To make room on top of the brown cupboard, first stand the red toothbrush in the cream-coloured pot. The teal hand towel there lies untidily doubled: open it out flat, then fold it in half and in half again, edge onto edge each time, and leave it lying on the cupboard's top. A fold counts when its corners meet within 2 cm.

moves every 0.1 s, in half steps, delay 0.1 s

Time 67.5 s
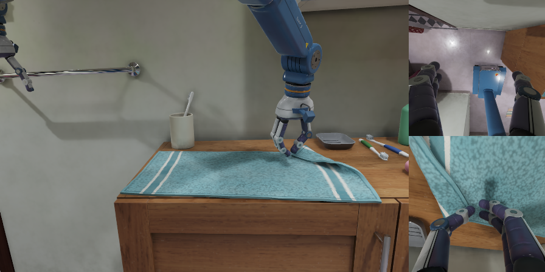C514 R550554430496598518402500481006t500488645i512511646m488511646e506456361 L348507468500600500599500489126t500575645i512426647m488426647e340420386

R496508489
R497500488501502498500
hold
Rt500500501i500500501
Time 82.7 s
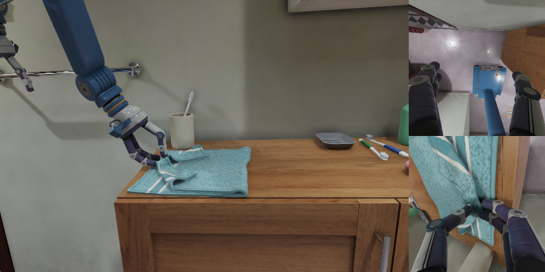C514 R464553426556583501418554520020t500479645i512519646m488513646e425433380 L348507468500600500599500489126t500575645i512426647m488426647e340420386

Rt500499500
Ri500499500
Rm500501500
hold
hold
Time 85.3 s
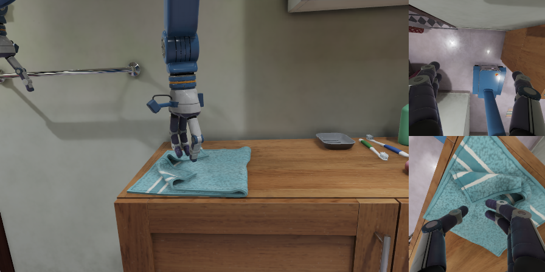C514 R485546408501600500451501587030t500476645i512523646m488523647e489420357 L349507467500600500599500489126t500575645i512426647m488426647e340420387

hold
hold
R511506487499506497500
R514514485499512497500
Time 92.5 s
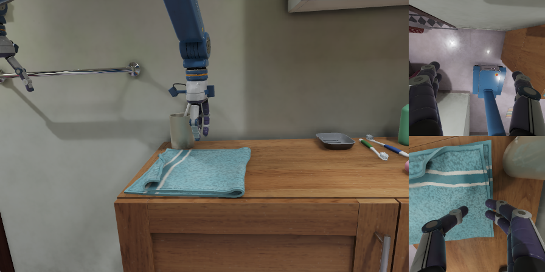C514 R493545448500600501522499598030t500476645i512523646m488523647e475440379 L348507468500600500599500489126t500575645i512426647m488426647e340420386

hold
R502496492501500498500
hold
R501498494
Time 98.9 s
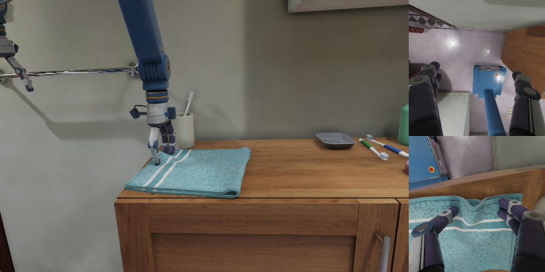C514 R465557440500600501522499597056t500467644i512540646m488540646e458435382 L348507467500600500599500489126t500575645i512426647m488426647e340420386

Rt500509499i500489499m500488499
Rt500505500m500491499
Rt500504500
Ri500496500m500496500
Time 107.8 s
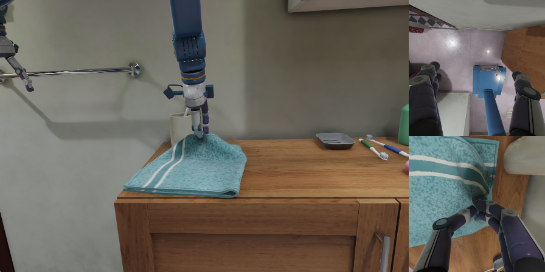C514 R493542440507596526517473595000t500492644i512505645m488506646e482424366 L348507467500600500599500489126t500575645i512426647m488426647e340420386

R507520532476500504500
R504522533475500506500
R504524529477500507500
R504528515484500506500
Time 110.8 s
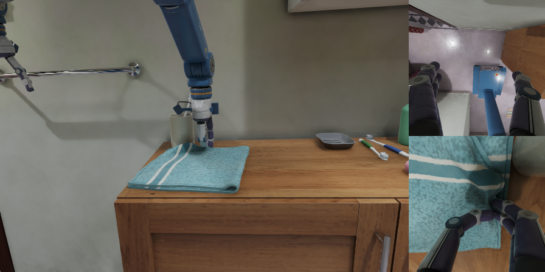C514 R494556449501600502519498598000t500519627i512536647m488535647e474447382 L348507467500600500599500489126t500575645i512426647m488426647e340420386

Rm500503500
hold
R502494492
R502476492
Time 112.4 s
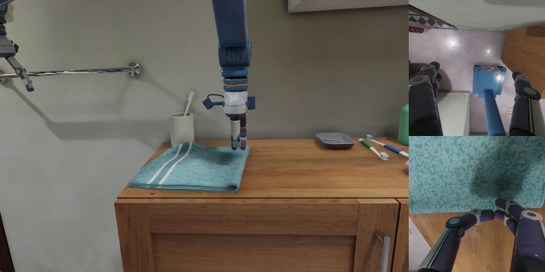C514 R515550423500600501522499598004t500519627i512541647m488541646e497435361 L348507467500600500599500489126t500575645i512426647m488426647e340420387

hold
Rt500496500i500517500m500517500
Rt500486507i500513501m500512501
Rt500486506i500511501m500511501
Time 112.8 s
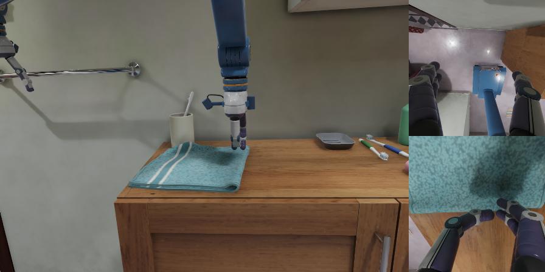C514 R515550423500600500522500598019t500515628i512551648m488551647e497435361 L348507468500600500599500489126t500575645i512426647m488426647e340420386

Rt500484508i500508501m500507501
Rt500472516i500507501m500507501
Rt500468515i500508500m500507500
Rt500466512i500508499m500507500
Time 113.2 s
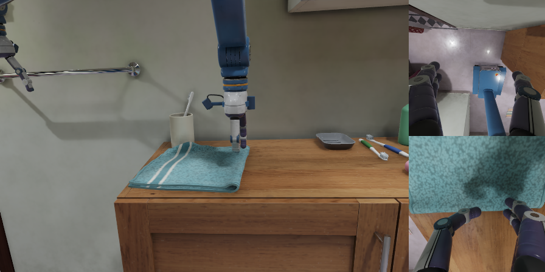C514 R515550423500600500522500598049t500493642i512559649m488559648e497435361 L348507468500600500599500489126t500575645i512426647m488426647e340420386

Rt500466505i500508499m500507500
Rt500469500i500507499m500507499
Rt500477499i500507499m500507499
Rt500483499i500506499m500507499
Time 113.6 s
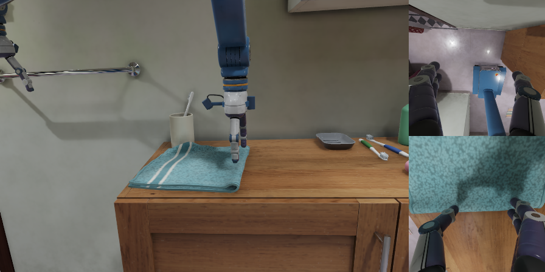C514 R515550423500600500522500598102t500449649i512569647m488568648e497435361 L348507468500600500599500489126t500575645i512426647m488426647e340420386

Rt500489499i500505499m500506499
Rt500491499
Rt500491499
Rt500491498
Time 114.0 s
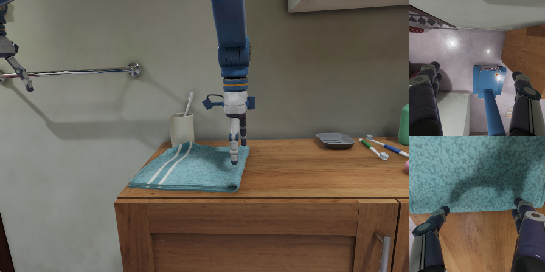C514 R515550423500600500522500598118t500438648i512574646m488573647e497435361 L348507468500600500599500489126t500575645i512426647m488426647e340420386

R505496489t500490498
Rt500491498
hold
hold
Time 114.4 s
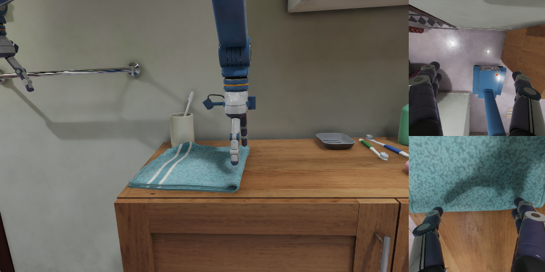C514 R515550423500600500522500598126t500426646i512574646m488573647e498435361 L348507468500600500599500489126t500575645i512426647m488426647e340420386

hold
R492508494
R484522497
R487528496
R496522494
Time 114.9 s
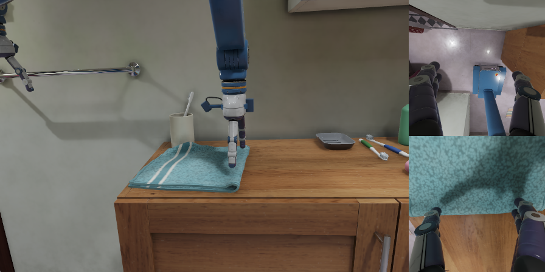C514 R513552423500600500522500598126t500424646i512574646m488573647e496436363 L348507467500600500599500489126t500575645i512426647m488426647e340420386

R504512491
R508504488
R519498483
R532496480
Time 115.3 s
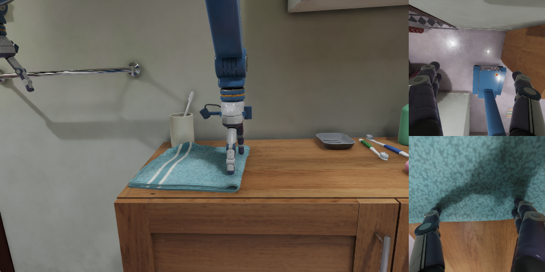C514 R513556423500600500522500598126t500424646i512574646m488574647e496438364 L348507468500600500599500489126t500575645i512426647m488426647e340420386

R548496474
R559496471
R561496470
R561496470
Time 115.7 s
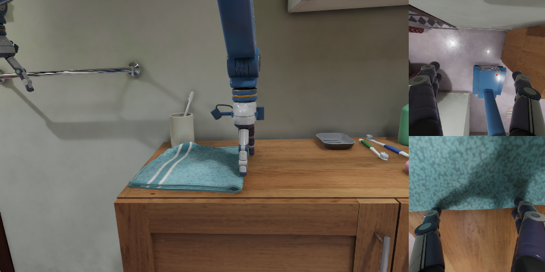C514 R521556420500600500522500598126t500424646i512574646m488574647e501440361 L348507468500600500599500489126t500575645i512426647m488426647e340420386

R552496472
R544494474
R525494481
hold
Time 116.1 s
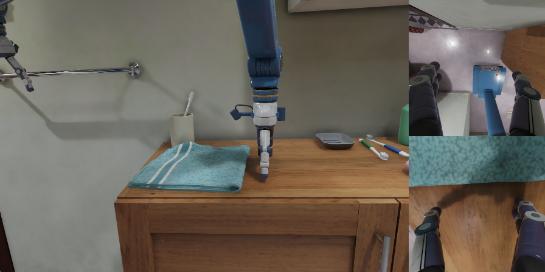C514 R532556417500600500522500598126t500424646i512574646m488574647e506443357 L348507468500600500599500489126t500575645i512426647m488426647e340420387

hold
hold
hold
R490482493
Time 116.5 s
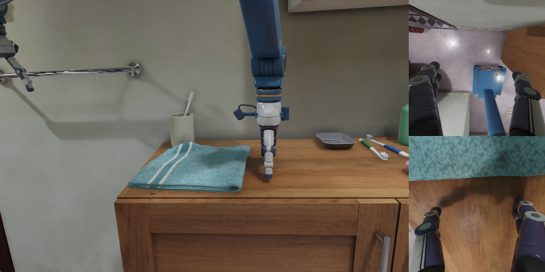C514 R533556416500600500522500598126t500424646i512574646m488574647e506443356 L348507468500600500599500489126t500575645i512426647m488426647e340420386

R476470499
R454468507
R438474512
R430484515
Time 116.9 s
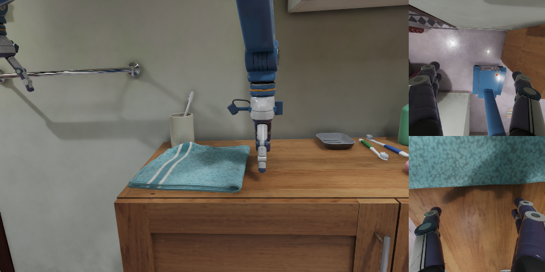C514 R528552418500600500522500598126t500424646i512574646m488574647e504440357 L348507467500600500599500489126t500575645i512426647m488426647e340420386

R432494516
R447512508
R466524501
R484526497
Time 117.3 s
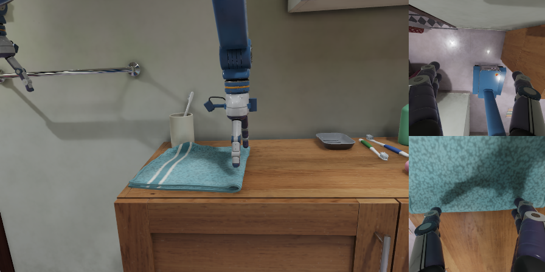C514 R514553423501600500522500598126t500424646i512574646m488574647e496437364 L348507468500600500599500489126t500575645i512426647m488426647e340420386

R496520494
R502510492
hold
hold
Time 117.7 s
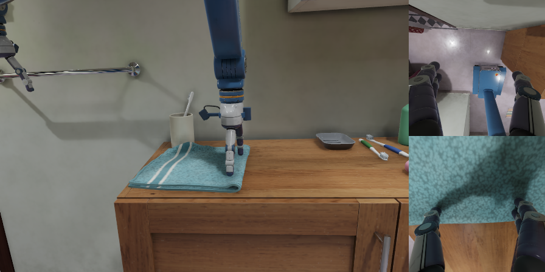C514 R512557424500600500522500598126t500424646i512574646m488574647e495438365 L348507468500600500599500489126t500575645i512426647m488426647e340420386

hold
hold
R505500489
R513500486
R526500484
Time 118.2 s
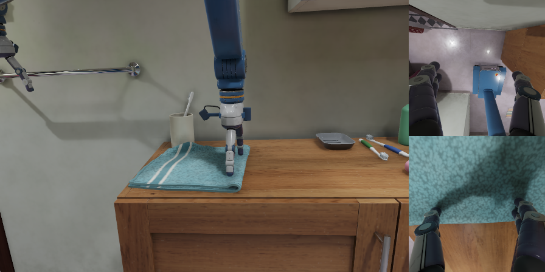C514 R512557423500600500522500598126t500424646i512574646m488574647e495438365 L348507468500600500599500489126t500575645i512426647m488426647e340420386

R542498478
R553498473
R562498468
R564498469
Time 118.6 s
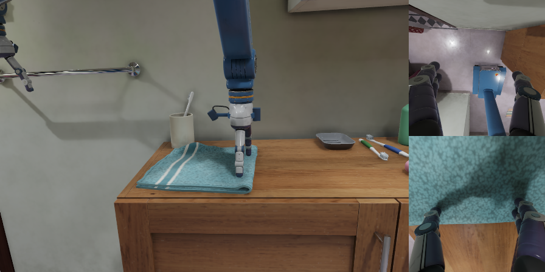C514 R519557421500600500522500598126t500424646i512575646m488574646e499440362 L348507468500600500599500489126t500575645i512426647m488426647e340420387

R559498471
R551498473
R537498478
R524498483t500501500
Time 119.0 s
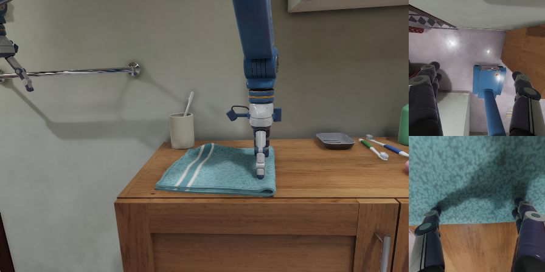C514 R530557417500600500522500598126t500424646i512575646m488574646e505443358 L348507467500600500599500489126t500575645i512426647m488426647e340420387

R511498486
hold
hold
hold
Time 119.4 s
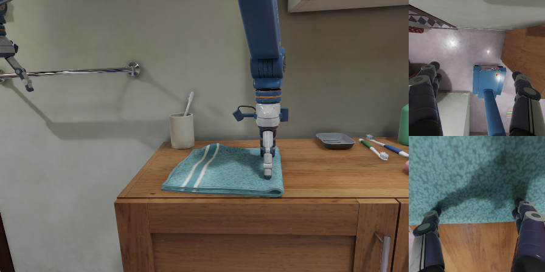C514 R533557416500600500522500598126t500424645i512575646m488574646e506444357 L348507468500600500599500489126t500575645i512426647m488426647e340420387

R503478490
R500458491500498500500
R493454501500488500500
R483462507498476499500
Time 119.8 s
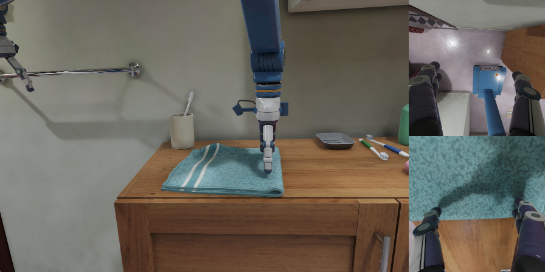C514 R532552417500600501520499598126t500425645i512575646m488574646e506442355 L348507468500600500599500489126t500575645i512426647m488426647e340420386

R477472515498470499500
R482484509498480499500
R494494499
R502496492500500500500
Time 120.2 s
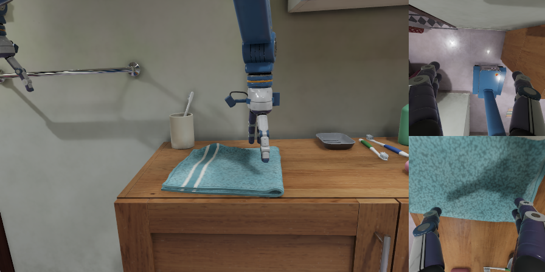C514 R528548421500600500503500600126t500425645i512575646m488574646e503439357 L348507468500600500599500489126t500575645i512426647m488426647e340420386

R503496488
hold
hold
R495494497498494499500
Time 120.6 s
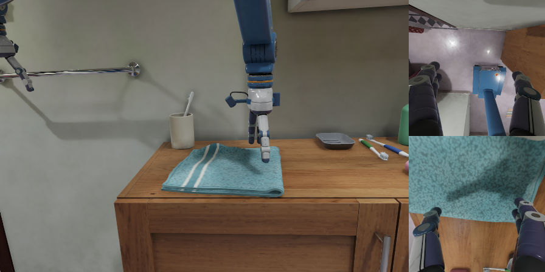C514 R529548421500600500503500600126t500425645i512575646m488574646e503439357 L348507467500600500599500489126t500575645i512426647m488426647e340420386

R489492504498486499500
R480490513500476500500
R473488518500470500500
R472486522501464498500
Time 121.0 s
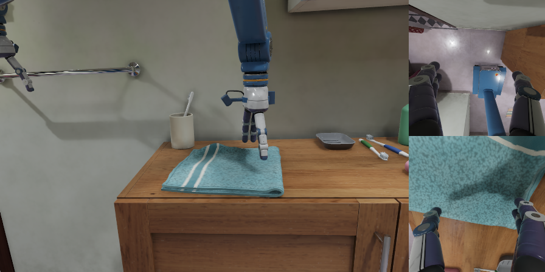C514 R526548424499600500491500600126t500425645i512575646m488574646e501438360 L348507468500600500599500489126t500575645i512426647m488426647e340420386

R471486524501464498500
R468486525500462500500
R467488526498464499500
R467490526500464500500
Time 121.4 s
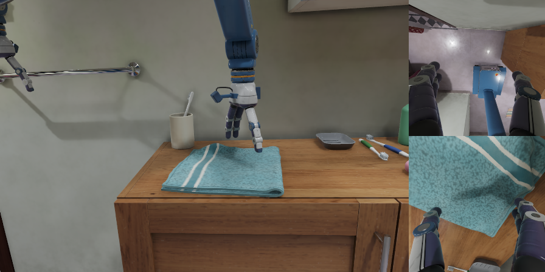C514 R519545431500600500464500593126t500425645i512575646m488574646e495437365 L348507468500600500599500489126t500575645i512426647m488426647e340420386

R465490527500464500500
R463490526500462500500
R463492526501464498500
R462496528500464500500
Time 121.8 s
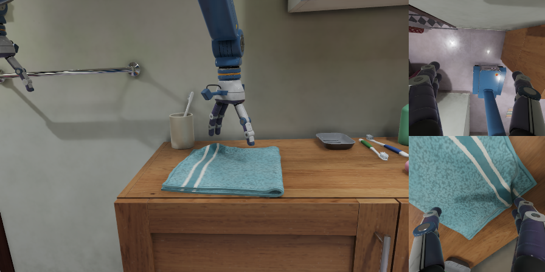C514 R511544438500600499441501580126t500425645i512575646m488574646e488438371 L348507468500600500599500489126t500575645i512426647m488426647e340420386

R461496530500464500500
R459496529500462500500
R459496529500464500500
R461496526500466500500
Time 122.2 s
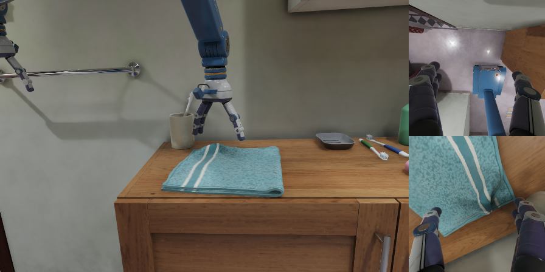C514 R502544447500600499419501559126t500425645i512575646m488574646e479441377 L348507468500600500599500489126t500575645i512426647m488426647e340420386

R464496523502468501500
R473498514502476501500
R482498505500486500500
R494498499501494498500
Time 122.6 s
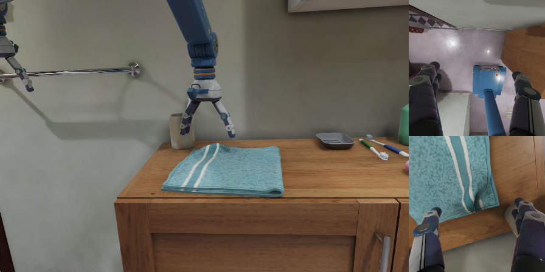C514 R496544451500600499410500544126t500425645i512575646m488574646e475443380 L348507468500600500599500489126t500575645i512426647m488426647e340420386

hold
R501498489500500500500
hold
hold
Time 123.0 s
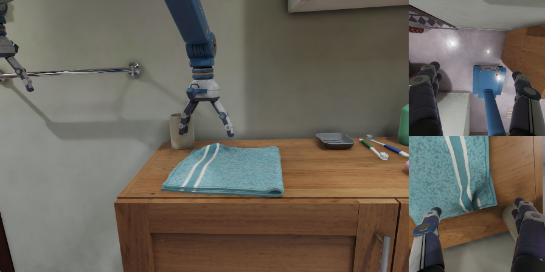C514 R496544452500600500409500542126t500425645i512575646m488574646e474443381 L348507468500600500599500489126t500575645i512426647m488426647e340420386

Rt500503500i500497500m500497500
Rt500503499i500491502m500490502
Rt500503499i500478506m500477506
Rt500504500i500477505m500477505
Rt500506500i500480503m500476503
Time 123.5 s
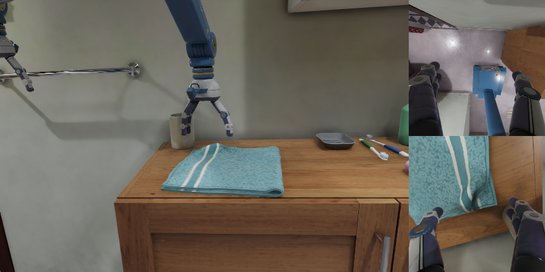C514 R496544452500600500409500542115t500428645i512561650m488560650e475443380 L348507468500600500599500489126t500575645i512426647m488426647e340420386

Ri500488500m500476501
Rt500504500i500491499m500477499
Ri500492498m500477497
Ri500492498m500477496
